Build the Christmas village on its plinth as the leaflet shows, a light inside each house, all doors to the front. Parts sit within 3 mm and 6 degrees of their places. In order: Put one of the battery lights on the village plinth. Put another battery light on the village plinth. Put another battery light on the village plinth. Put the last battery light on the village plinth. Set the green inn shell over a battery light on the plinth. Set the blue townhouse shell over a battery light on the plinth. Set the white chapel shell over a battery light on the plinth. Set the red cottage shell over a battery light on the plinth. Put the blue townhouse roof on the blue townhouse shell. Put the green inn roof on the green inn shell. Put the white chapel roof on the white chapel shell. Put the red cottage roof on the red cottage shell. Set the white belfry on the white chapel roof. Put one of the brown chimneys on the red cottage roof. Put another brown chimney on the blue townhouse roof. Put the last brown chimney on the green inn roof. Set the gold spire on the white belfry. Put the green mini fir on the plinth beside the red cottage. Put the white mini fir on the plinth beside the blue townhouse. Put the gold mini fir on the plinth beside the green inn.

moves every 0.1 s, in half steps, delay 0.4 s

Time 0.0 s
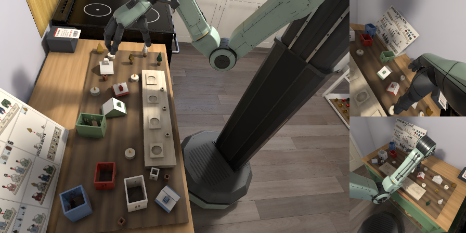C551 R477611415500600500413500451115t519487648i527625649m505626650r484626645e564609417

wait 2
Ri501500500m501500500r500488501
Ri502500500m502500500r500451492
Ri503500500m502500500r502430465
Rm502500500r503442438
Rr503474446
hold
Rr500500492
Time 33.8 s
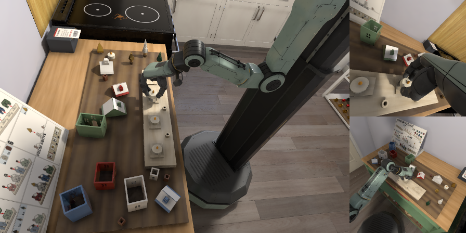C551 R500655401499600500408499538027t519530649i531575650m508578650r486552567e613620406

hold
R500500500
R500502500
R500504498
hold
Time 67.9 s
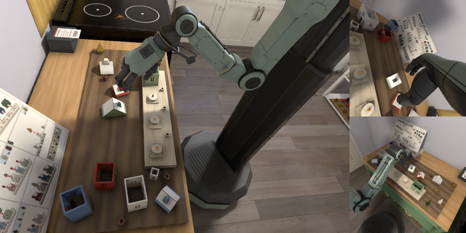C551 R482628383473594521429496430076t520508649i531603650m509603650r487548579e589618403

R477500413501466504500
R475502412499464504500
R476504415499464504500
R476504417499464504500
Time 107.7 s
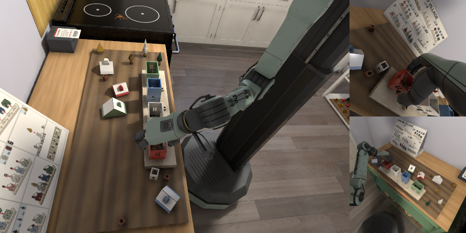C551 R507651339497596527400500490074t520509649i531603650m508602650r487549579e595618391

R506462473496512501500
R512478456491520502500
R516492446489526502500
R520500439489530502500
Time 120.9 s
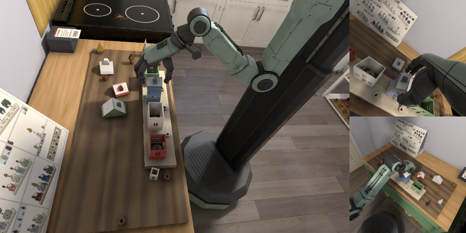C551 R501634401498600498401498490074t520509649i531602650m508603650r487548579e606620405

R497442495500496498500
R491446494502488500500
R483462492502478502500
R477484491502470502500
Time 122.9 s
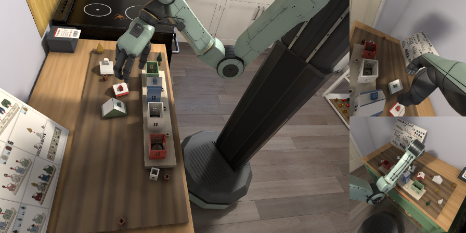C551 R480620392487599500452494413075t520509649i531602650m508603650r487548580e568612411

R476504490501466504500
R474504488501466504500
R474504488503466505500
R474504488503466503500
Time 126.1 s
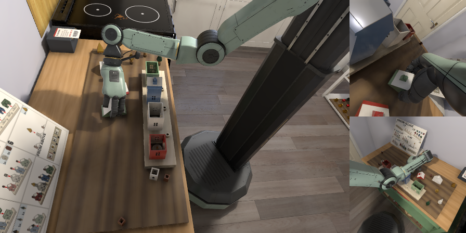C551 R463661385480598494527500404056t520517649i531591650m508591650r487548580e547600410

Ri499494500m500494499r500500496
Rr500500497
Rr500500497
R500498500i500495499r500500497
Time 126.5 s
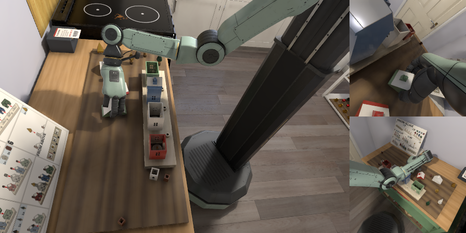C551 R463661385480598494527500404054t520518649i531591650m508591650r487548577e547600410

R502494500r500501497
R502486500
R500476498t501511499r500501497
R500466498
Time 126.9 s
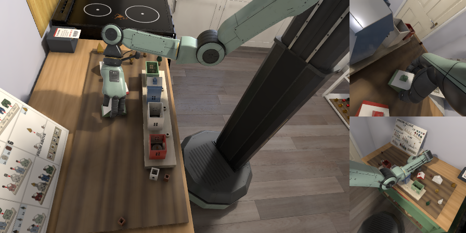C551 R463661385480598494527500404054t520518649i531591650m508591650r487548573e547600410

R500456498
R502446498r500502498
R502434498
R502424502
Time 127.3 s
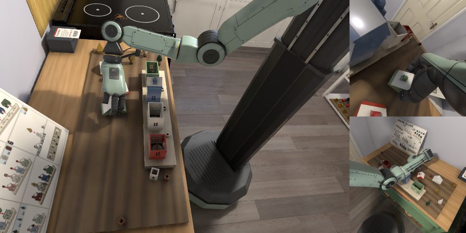C551 R463656384480598494527500404054t520518649i531591650m508591650r487550569e548600410

R503414507500506498500
R506414512500512498500
R510442521500520500500
R509474531498530500500
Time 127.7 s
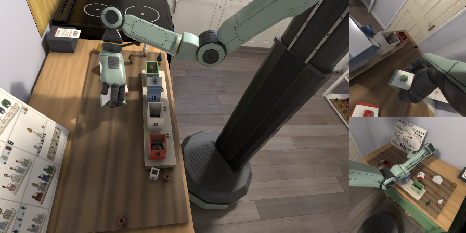C551 R464641384479598494527500404054t520518649i531591650m508591650r487552567e547599410

R509492533498534498500
R509496535500532498500
R508498535500532500500
R509498535500534500500
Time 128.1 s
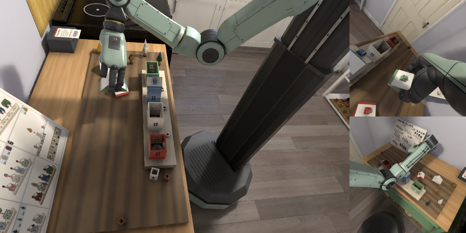C551 R465628389479598497511500401054t520518649i531591650m508591650r487552567e549601412

R509496533500534500500
R511496533500532500500
R511496533502532500500
R509496533502532500500
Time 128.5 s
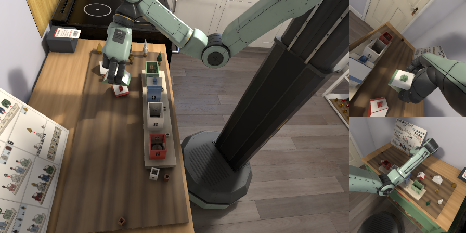C551 R467627397480598502486499401054t520518649i531591650m508591650r487552567e556605414

R508498535500534500500
R509498535500534500500
R511498533500532500500
R515496534502532500500
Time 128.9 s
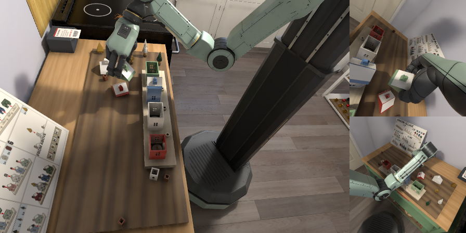C551 R470627405481598508461500408054t520518649i531591650m508591650r487552567e562609415

R520498531502532500500
R524498528502532500500
R529498527502534500500
R533500528500534500500
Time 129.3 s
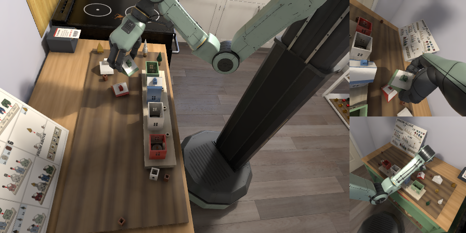C551 R472626413484598512439499421054t520518649i531591650m508591650r487552567e569612415

R537498529500532500500
R539496527502532500500
R539498525502534500500
R539500525502532500500
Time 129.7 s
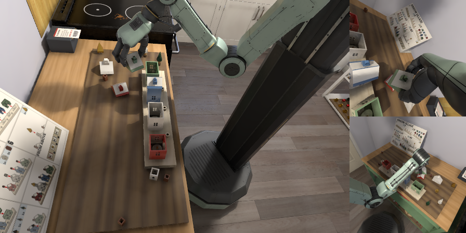C551 R478626419487598516421499439054t520518649i531591650m508591650r487552567e577615414

R539500527500532500500
R539500527500532498500
R536504523502530498500
R531510517502526500500
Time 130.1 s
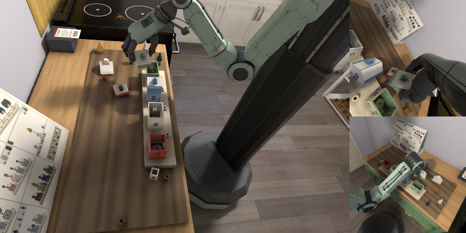C551 R487625425491598519408499461054t520518649i531591650m508591650r487552567e586618411

R522526511500518500500
R513540505500510498500
R505542503
R502534502
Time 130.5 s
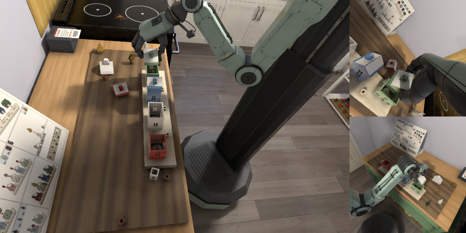C551 R495627431495598521401499483054t520518649i531591650m508591650r487552567e595619409

R500524500
R500514500
hold
hold
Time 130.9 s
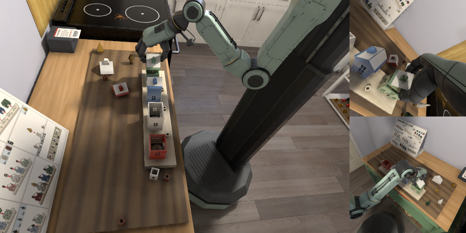C551 R497635432497598521401500488054t520518649i531591650m508591650r487552567e600620407

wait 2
R500500500
R500502500
hold
R500502502
R500504502
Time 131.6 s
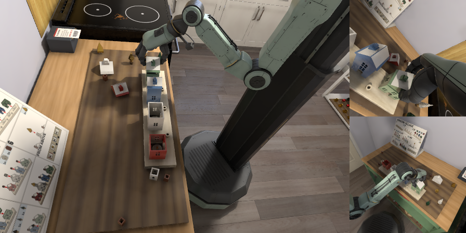C551 R497637432497598521401500488054t520518649i531591650m508591650r487552567e601620407

R500504500
hold
R500502500
hold
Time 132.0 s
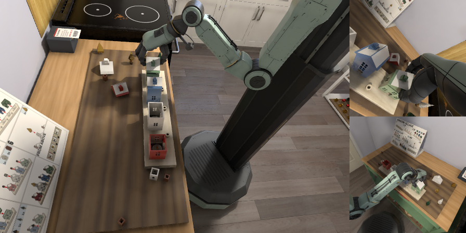C551 R497638432497598521401500488054t520518649i531591650m508591650r487552567e601620407

R500502500
R500502500
R500502500
hold
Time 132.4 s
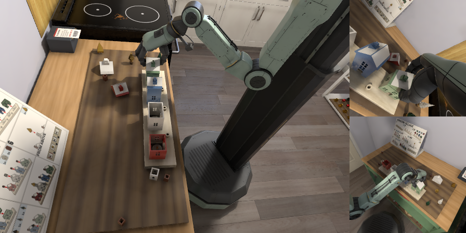C551 R497638432497598521401500488054t520518649i531591650m508591650r487552567e602620407

R500502500
R500504502
hold
R500504500
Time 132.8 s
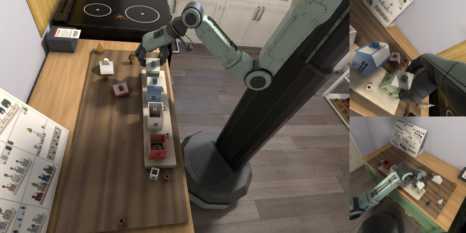C551 R497639432497598521401500488054t520518649i531591650m508591650r487552567e602620407

hold
R500500500
hold
hold
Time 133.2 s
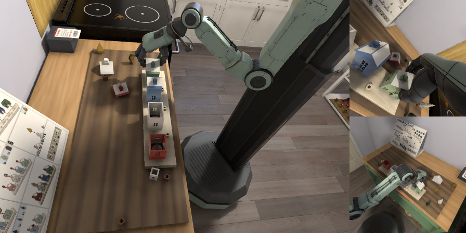C551 R497639432497598521401500488054t520518649i531591650m509591650r487552567e602620407

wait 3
Rt501510499i500496500
Rt500504500i500498500m500497500
Rt500499500i499500500m500501500
R500500500500502500500i500501500
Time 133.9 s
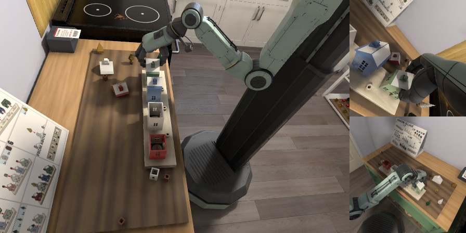C551 R497639432497598521401500488055t520517649i531591650m509591650r487552567e602620407

Rm500501500
Rt500499500i500501500m500501500
Rt500498500i500502500m500502500
Rt500494500i500506500m500506500r500499502
Rt500492500i500509500m500510500r500498506
Rt500495500i500508500r500497508
Rr500498508
Rr500499506
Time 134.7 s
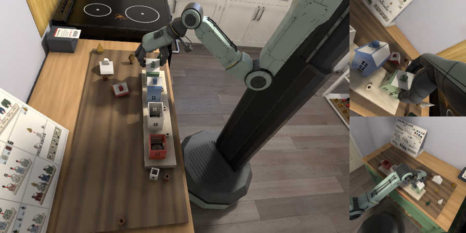C551 R497639432497598521401500488059t520515649i531593650m509594650r487552567e602620407

Rr500500504
R500496500
R500490500
R500478500
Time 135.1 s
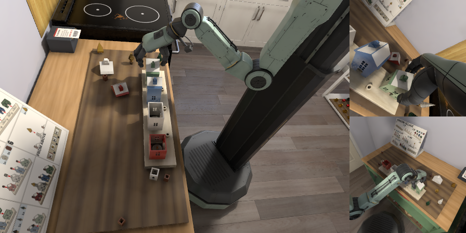C551 R497639432497598521401500488074t520509649i531602650m509603650r487548577e602620407

R498466500
R498454500t499501500
R500442502
R482446508500498500500
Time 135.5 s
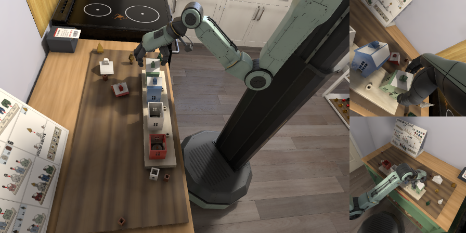C551 R497638432497598521401500488075t520509649i531602650m509603650r487548579e601620407

R454458514
R429482517500496500500
R412502519500496500500
R407512520498496500500
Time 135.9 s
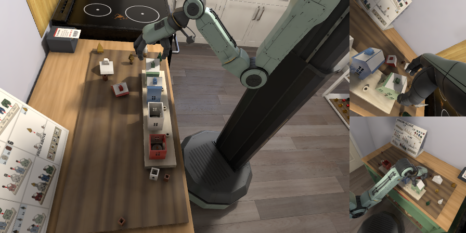C551 R496627433497598521401499488074t519509649i531602650m509603650r487548579e594619409

R409514522500494500500
R408512524500494502500
R408512524500494502500
R410518527
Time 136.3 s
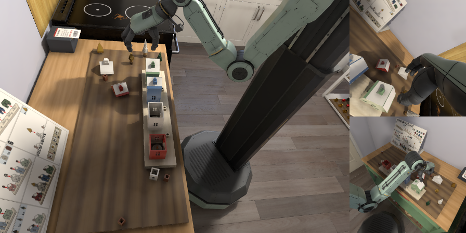C551 R480624436497598521401500486074t519510649i531602650m509603650r487548579e577615414

R410528527500496502500
R424548520499496504500
R444570514501496504500
R469582509
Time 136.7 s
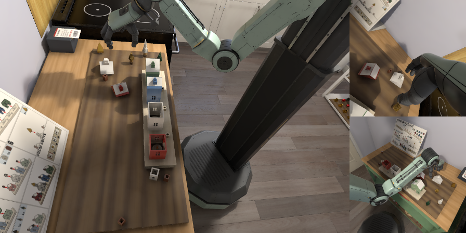C551 R460627442497598520402501481074t519510649i531602650m509603650r487548579e562608419

R489582504
R500576502
R502568500
R502558500
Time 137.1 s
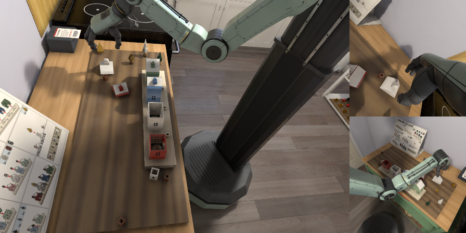C551 R444639446497598520402501479074t519510649i531602650m509603650r487548579e555603421

R502544502
R502530502
R502518500
R502510498
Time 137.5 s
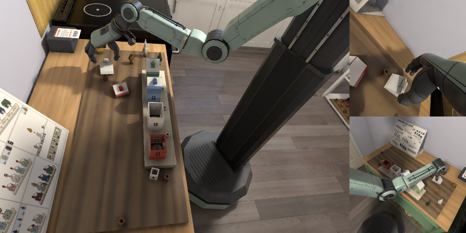C551 R444655446496598520402500479074t519510649i531602650m509603650r487548579e556604421

hold
hold
R500500502m500499500
R499500504t500504500i500496500m500496500
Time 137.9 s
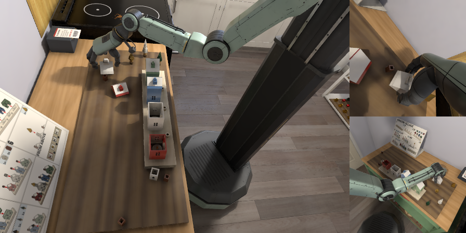C551 R444661447495598520402500479074t519510649i531602650m509603650r487548579e557605421

Rm500495500
Rt500504500i500496500m500495500
R500500500t500504500i500495500m500494500
Rt500504500i500495500m500494500
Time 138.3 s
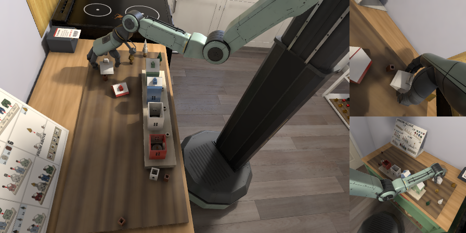C551 R444661447495598520402500479072t519510649i531602650m509601650r487548579e557605421

Rt500504500i500495500m500494500
Rt500504500i500495500m500494500
Rt500504500i500494500m500499500
Rt500499500i500494500
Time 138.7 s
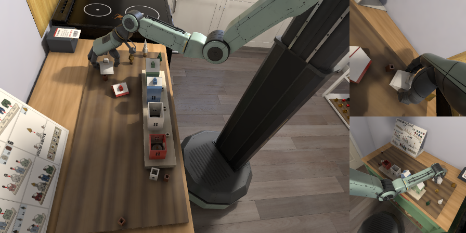C551 R444661447495598520402500479060t519516649i531595650m509594650r487548579e557605421

Rt500503500i500499500m499497499
Rt501508499i499498499m499495498r500500498
Rt501513499i499497499m500494499r500500496
Rt501512499i499496499m500495499
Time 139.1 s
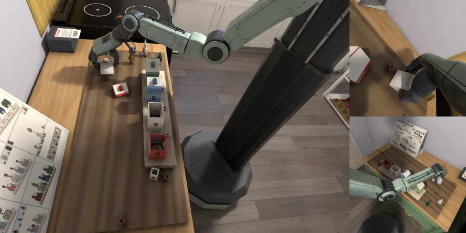C551 R444661447495598520402500479056t519516649i531591650m509592651r487548579e557605421

Ri500494500m500494499r500500496
Ri500494499r500500497
R500498500r500500497
R500494500r500501497
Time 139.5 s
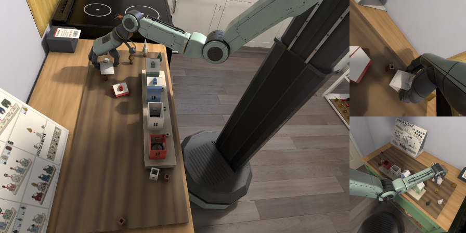C551 R444661447495598520402500479054t520518649i531591650m508591650r487549576e557605421

R500486498
R500476498r500501497
R500466498
R500456500r500501498
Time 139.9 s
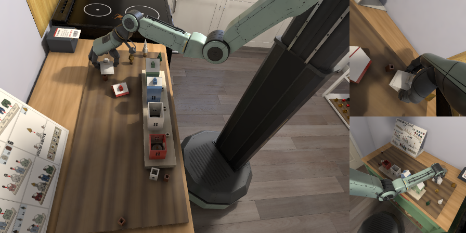C551 R444661447495598520402500479054t520518649i531590650m508590650r487549572e557605421

R502448500
R502436498r500502498
R502430490
R512432466498502500500
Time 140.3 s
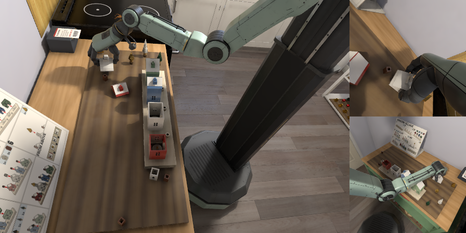C551 R444654447495598520402499478054t520518649i531590650m508590650r487550569e557605421

R524442442
R532458423500504498500
R536470414502504498500
R539478410500504498500
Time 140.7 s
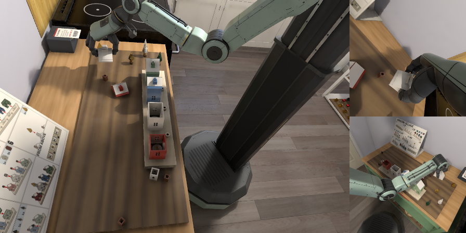C551 R445639444495598520402499479054t520518649i531590650m508590650r487552567e556605420

R538482412500504498500
R538484412500504498500
R538488412500504498500
R538490412500504500500
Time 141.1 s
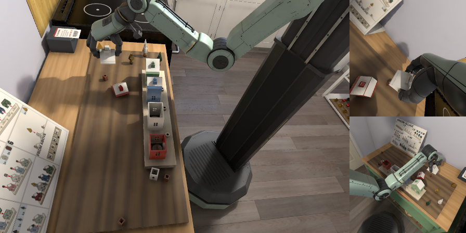C551 R453631426495598521402499482054t520518649i531590650m508590650r487552567e562609412

R536490414500504500500
R538488416500504498500
R543486420500504498500
R552490424500504498500
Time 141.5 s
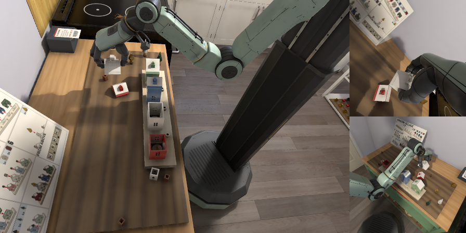C551 R461628407495598521401499485053t520518649i531590650m508590650r487552567e569612404

R560490427
R568490434498502500500t499511499
R577494442
R582496453500500498500
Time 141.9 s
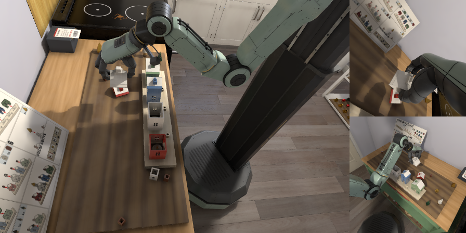C551 R471626389496597522401499489053t520518649i531590650m508590650r487552567e574614398

R584498464
R578504471
R569512477
R548528486
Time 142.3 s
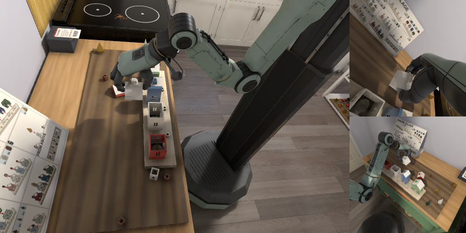C551 R488624376496597522401498490053t519518649i531590650m508590650r487552567e585617396

R526544496
R509544498
R502536498t501511499
R500522500
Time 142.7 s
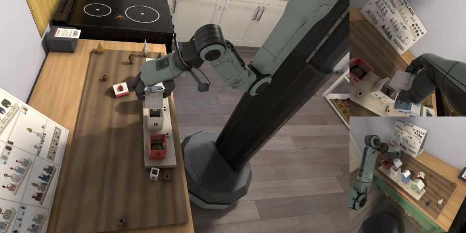C551 R503627371496597522401499489053t518518649i531590650m508590650r487552567e597619399

R500512500
R500504500
R500502500
hold
